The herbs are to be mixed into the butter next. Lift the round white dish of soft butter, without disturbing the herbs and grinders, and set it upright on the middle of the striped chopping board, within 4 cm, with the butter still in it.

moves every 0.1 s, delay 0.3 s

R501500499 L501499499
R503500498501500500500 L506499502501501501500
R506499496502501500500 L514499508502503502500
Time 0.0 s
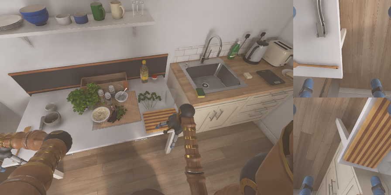C550 R545713359491599512515489598195t500390679i609500679m500609679r391500679e557676252 L305715320503599513582505443195t500610679i610500679m500390679r390500679e407639304

R510499493502502499500 L526500516504506502500
R513500491503502498500 L535500522506509503500
R516500489504502498500 L541501526506510504500e541511499
R519500486505503498500 L543501528506510504500e543510498
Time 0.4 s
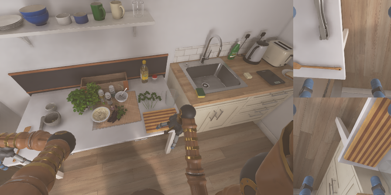C550 R547713358492599514516487598195t500390679i609500679m500609679r391500679e558676249 L311716324502599517579508439195t500610679i610500679m500390679r390500679e414642304

R521500485506504497500 L544501529507510503500e541510495
R523500483507504497500 L543502528507510503500e539510493
R524500482508504497500 L543502529507509503500e538508491
R525500481508505496500 L543502529506509503500e536507490
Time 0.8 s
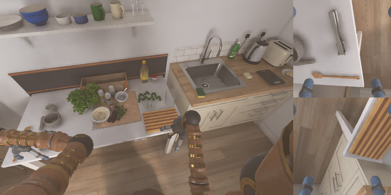C550 R554713353496598522520480596195t500390679i609500679m500609679r391500679e558675238 L329716337499597526568520429195t500610679i610500679m500390679r390500679e432647303

R525500481507505496500 L543502529506509503500e534505490
R524500482507504496500 L542503529506509503500e532505490
R522500484507504497500e503489469 L542503530506509503500e529503490
R520500485506504497500e505489472 L542503531505508502500
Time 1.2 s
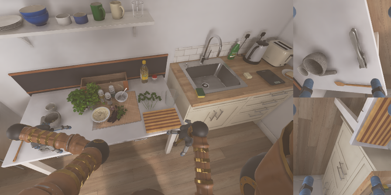C550 R565713346503595532525468591195t500390679i609500679m500609679r391500679e558671222 L347717351498594535556530423195t500610679i610500679m500390679r390500679e449651298

R517500487505503497500e503490477 L540504532505507502500
R514500489504503498500e505491481 L539505533505507502500
R510500491504502498500e507493485 L537506535504506502500
R507500494e504495489 L536507537503504502500
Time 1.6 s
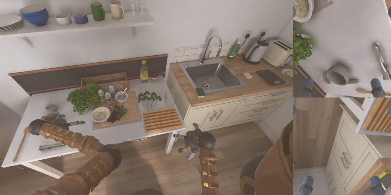C550 R574713340509591540528459587195t500390679i609500679m500609679r391500679e559666209 L365719366498590543545539420195t500610679i610500679m500390679r390500679e462652294

R505499496502501499500e501497495 L533508538502503501500
L530510539
L526513541
L522514543
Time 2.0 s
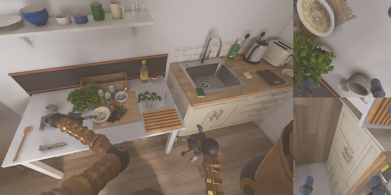C550 R578713338512589544529455584195t500390679i609500679m500609679r391500679e561664204 L381723383499588547538543418195t500610679i610500679m500390679r390500679e469650294

L514516542e488486521
L507517542e480485524
L501515535e477488521
L497511523e479491515
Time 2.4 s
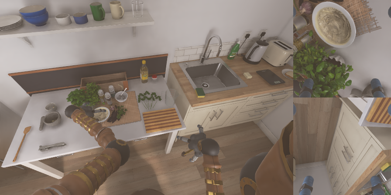C550 R578713338512589544529455584195t500390679i609500679m500609679r391500679e561664203 L391729402499589546538543418195t500610679i610500679m500390679r390500679e467645301

L497506512
hold
R500500498
L499499498
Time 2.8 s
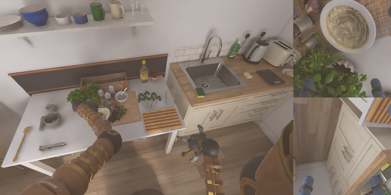C550 R578713337512589544529455584195t500390679i609500679m500609679r391500679e561663203 L391735414500589546538543418195t500610679i610500679m500390679r390500679e459640307

hold
hold
hold
R499499499 L499499498
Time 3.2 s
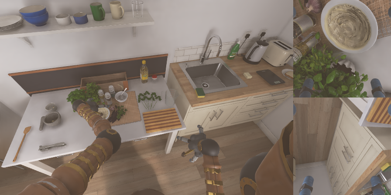C550 R578714337512589544529454584195t500390679i609500679m500609679r391500679e561663203 L391735414499588547538544418195t500610679i610500679m500390679r390500679e458641308

hold
hold
hold
hold
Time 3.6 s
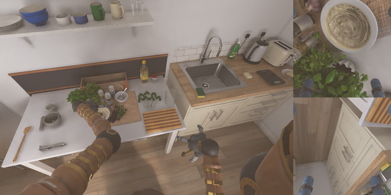C550 R578713337512589544529454584195t500390679i609500679m500609679r391500679e561663203 L391735414499588547538544418195t500610679i610500679m500390679r390500679e458641307

R500501499
R500503499e500506503 Le501503502
R499505498e500510503 Le502506502
R499507498e500511502 L500498499e503507502
R500509499e500511503 Le502507502
R500512499e500513503 Le503509502
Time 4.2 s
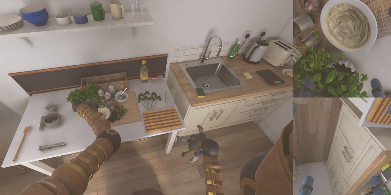C550 R578713337512589544529455584195t500390679i609500679m500609679r391500679e561664203 L391734414499588547538544418195t500610679i610500679m500390679r390500679e459641307

R500513499e500515503 Le504510502
R500514499e500517503 Le504511503
R500516499e500518503 Le504512503
R500517499e500519502 Le504513503
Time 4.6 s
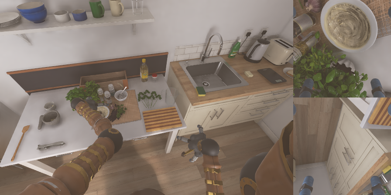C550 R578713337512589544529455584195t500390679i609500679m500609679r391500679e561664203 L391729414499588547538544418195t500610679i610500679m500390679r390500679e462640308

R499518499e500520502 Le505514503
R499519499e500521502 Le505514504
R500520498e500522502 Le504514504
R500520499e500522502 Le504515504
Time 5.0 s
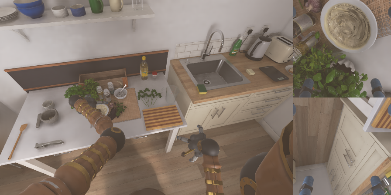C550 R578713337512589544529455584195t500390679i609500679m500609679r391500679e561665203 L391721414499588547538544418195t500610679i610500679m500390679r390500679e464639309

R500521499e500522503 Le504514504
R499521499e500522502 Le503514505
R499521499e500522502 Le503514505
R500521499e501522502 Le503514504
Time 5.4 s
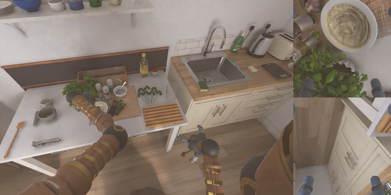C550 R578713337512589544529454584195t500390679i609500679m500609679r391500679e561665203 L391712413499588547538544418195t500610679i610500679m500390679r390500679e467636310

R500521499e501522502 Le503514505
R500520499e500522502 Le503514505
R499519499e500522503 Le502513505
R499518499e500522503 Le502513505
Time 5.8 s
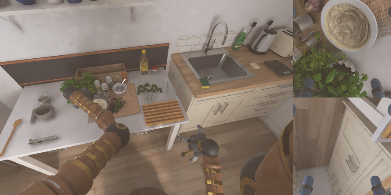C550 R578714337512589544529454584195t500390679i609500679m500609679r391500679e561665203 L391702414499588547538544418195t500610679i610500679m500390679r390500679e469633311

R500517499e500522503 Le502513505
R500516499e500520503 Le501512505
R500515499e500517502 Le501510505
R499513499e500515502 L499500499e500508504
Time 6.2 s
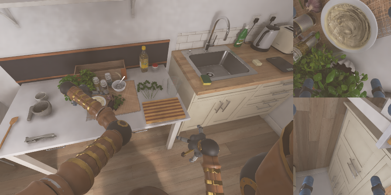C550 R578714337512589544529455584195t500390679i609500679m500609679r391500679e561665203 L391693414499588547538544418195t500610679i610500679m500390679r390500679e471630313

R499511499e500513502 Le500507503
R500509499e500511502 Le500506503
R500508499e500509502 L500500499
R500506499e500507502
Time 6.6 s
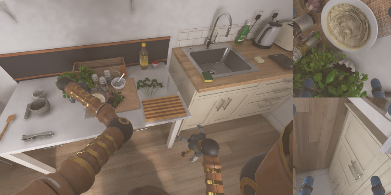C550 R578713337512589544529454584195t500390679i609500679m500609679r391500679e561664203 L391686414499588547538544418195t500610679i610500679m500390679r390500679e472627315

R500504499e500505502
hold
hold
L500507505496500499500
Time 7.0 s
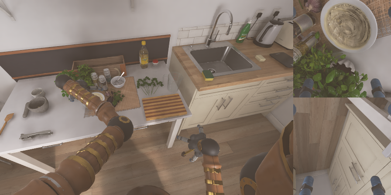C550 R578713337512589544529454584195t500390679i609500679m500609679r391500679e561664203 L391683414499588547538544418195t500610679i610500679m500390679r390500679e472626315

L501516512492500499500
R499500499 L502521515488500498500
L502522516485500498500
L502521515485501498500
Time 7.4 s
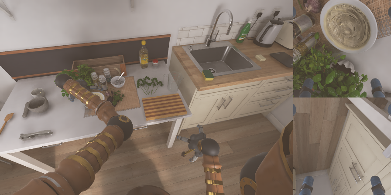C550 R578713338512589544529454584195t500390679i609500679m500609679r391500679e561664203 L391685416500590543538540417195t500610679i610500679m500390679r390500679e468624318

L502522511486501498500
L501524507489500498500
L500525504493500499500
L500523502497501499500
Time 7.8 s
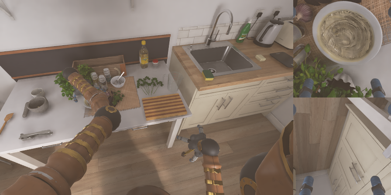C550 R578713337512589544529455584195t500390679i609500679m500609679r391500679e561663203 L392696422503598522539519410195t500610679i610500679m500390679r390500679e452617326

L501520500t500497500i497500500m500503500r503500500
L500517498t500492500i491500500m500509500r509500500
L500513498t500488500i488500500m500512500r512500500
L500507499t500490500i489500500m500511500r511500500
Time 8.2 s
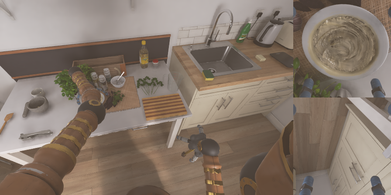C550 R578713337512589544529455584195t500390679i609500679m500609679r391500679e561663203 L392707423505599511538509408195t500610679i610500679m500390679r390500679e441616327

Lt500492500i489500500m500511500r511500500
Lt500495500i489500500m500511500r511500500
Lt500495500i489500500m500511500r511500500
Lt500494500i502500500m500504500r511500500
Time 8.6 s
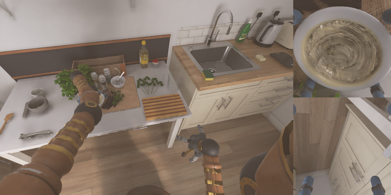C550 R578713337512589544529454584195t500390679i609500679m500609679r391500679e561663203 L392712423505599512538509408173t500597679i596500679m500404679r404500679e439617327

Lt500493500m501498500r511500500
Lt500503500i498499500m501501500r500500499
Lt500500501i489500501m500511501r503500501
Lt500495501i483500501m499519501r508501501
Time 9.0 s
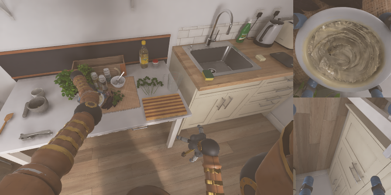C550 R578713337512589544529455584195t500390679i609500679m500609679r391500679e561663203 L392712423505599512538509408160t500591679i591501679m499411679r416500679e439617326

Lt500488501i483500501m500520501r514501501
hold
Li485499501
L500497498t500491501
L501497498
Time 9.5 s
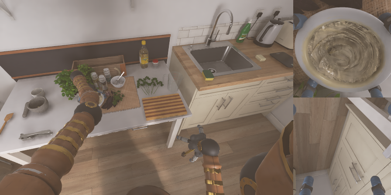C550 R578713337512589544529454584195t500390679i609500679m500609679r391500679e561663203 L392712423505599512538509408159t500591679i588500679m499412679r419500679e439617326

hold
hold
hold
L500493499e499494503
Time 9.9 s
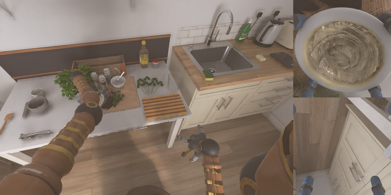C550 R578713337512589544529455584195t500390679i609500679m500609679r391500679e561663203 L393712423505599512538509408159t500591679i588500679m499412679r419500679e440617326

L500488499
L500483499
L500477498
L501470496
L504467493
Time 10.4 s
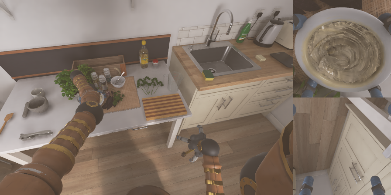C550 R578713337512589544529455584195t500390679i609500679m500609679r391500679e561663202 L393709423505599512538510408159t500591679i588500679m499412679r419500679e442616327

L507468488
L511471485e525497498
L511478484e522498498
L509485487e515500498
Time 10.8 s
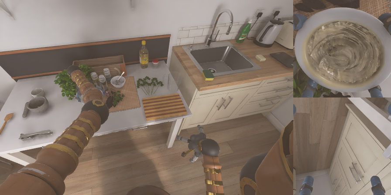C550 R578713337512589544529455584195t500390679i609500679m500609679r391500679e561663202 L394697421505599513538510408159t500591679i588500679m499412679r419500679e451615327

L504493492e505500499
Le498498501
L499499498
hold
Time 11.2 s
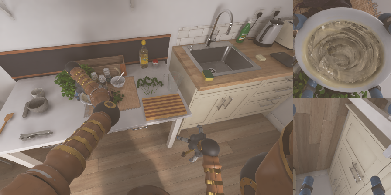C550 R578713337512589544529454584195t500390679i609500679m500609679r391500679e561663203 L398689416505599513538510408159t500591679i588500679m499412679r419500679e460615325

hold
hold
L510497499i485500501m500518501
L521497498
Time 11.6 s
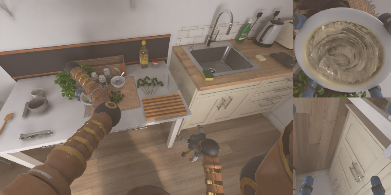C550 R578713337512589544529455584195t500390679i609500679m500609679r391500679e561663203 L398690416505599512538509408159t500591679i588500679m499412679r419500679e460615325

L534497498
L544497498e527503491
L550497498e531500490
L551497498499501500500e529500489
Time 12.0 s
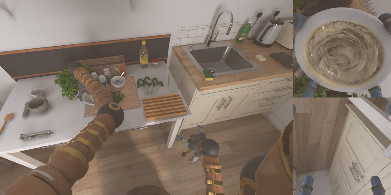C550 R578713337512589544529455584195t500390679i609500679m500609679r391500679e561663203 L407689415505599512538509408159t500591679i588500679m499412679r419500679e466616323

L552497498e527500488
L551498498500501500500e526500488
L551498498500501500500e525499488
L552498498500502500500e523498488
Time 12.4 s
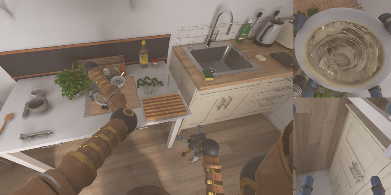C550 R578713337512589544529455584195t500390679i609500679m500609679r391500679e561663203 L429689415505599512538509408159t500591679i588500679m499412679r419500679e480617317

L552497498e522497488
L552498497500501499500e521497489
L552498497500501499500e519497490
L552497498500502499500e517495491
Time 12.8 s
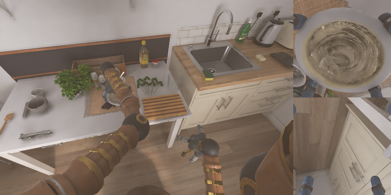C550 R578713337512589544529455584195t500390679i609500679m500609679r391500679e561663203 L453689415505599512536510407159t500591679i588500679m499412679r419500679e491617311

L551497498e516494492
L551498498500501500500e515494492
L551498498500501500500e513494493
L552498497e512493494
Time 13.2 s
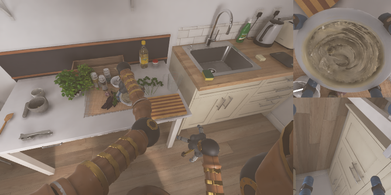C550 R577713337512589544529455584195t500390679i609500679m500609679r391500679e560663203 L476689415506599512534509406159t500591679i588500679m499412679r419500679e500616306

L552499497500502499500e510492496
L552499498e508491498
L551501498e506491500
L550504498e503492502
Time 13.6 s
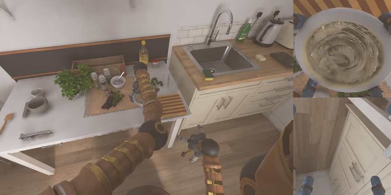C550 R577713337512589544529455584195t500390679i609500679m500609679r391500679e560663203 L499690414506599511533509406159t500591679i588500679m499412679r419500679e505613303

L545509498e499493504
L538512498501501499500e497494506
L529516498
L520518498
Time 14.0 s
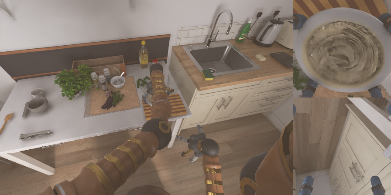C550 R577713337512589544529455584195t500390679i609500679m500609679r391500679e560663203 L521693414505599511532509406159t500591679i588500679m499412679r419500679e507610303

L510518499
L504516499
L500513499
L499509498
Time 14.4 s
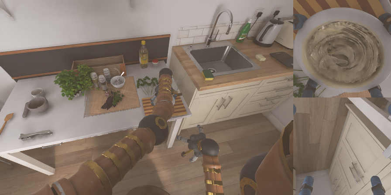C550 R577713337512589544529455584195t500390679i609500679m500609679r391500679e560663203 L532702414506599511532509406159t500591679i588500679m499412679r419500679e503609307

L499506499
L499503499
L499500499
L499498498
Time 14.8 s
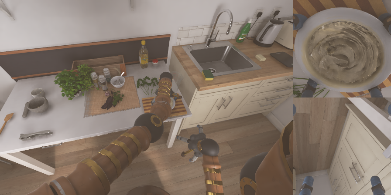C550 R577713337512589544529455584195t500390679i609500679m500609679r391500679e560663203 L532708414506599511531509405159t500591679i588500679m499412679r419500679e500610309

hold
Li485501501m499517501
L499499499t500493501i489501501m499513501r509500501
Lt500498500i496500500m500504500r503500500
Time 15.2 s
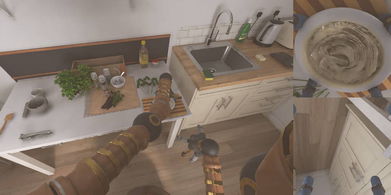C550 R577713337512589544529455584195t500390679i609500679m500609679r391500679e560663203 L532709414506599511531509405159t500591679i588500679m499412679r419500679e499611309

Lt500501500i501500500m500499500r499500500
L499498498500500500500t500501500i501500500m500499500r499500500
Lt500501500i502500500m500498500r499500500
Lt500502500i502500500m500498500r498500500
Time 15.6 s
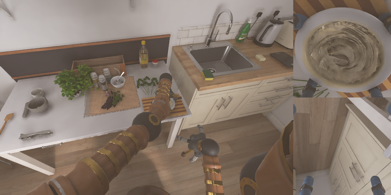C550 R577713337512589544529455584195t500390679i609500679m500609679r391500679e560663203 L532709414506599512532509406163t500593679i590501679m499410679r417500679e499610310

Lt500505500i506500500m500495500r493500500
L499498498t500511500i511500500m501489500r481500500
Lt500512500i515500500m501485500r478500500
Lt500510501i514499500m501486500r481500500
Lt500506500r491500500
Lt500503500
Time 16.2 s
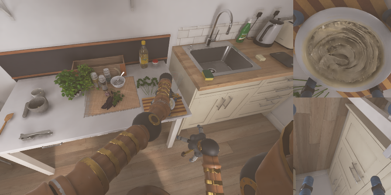C550 R577713337512589544529455584195t500390679i609500679m500609679r391500679e560663203 L532709414506599511532509406186t500604679i602501679m499399679r399500679e499610310

Lm500499500
Lt500499500
L499497498t500499500
L499489498
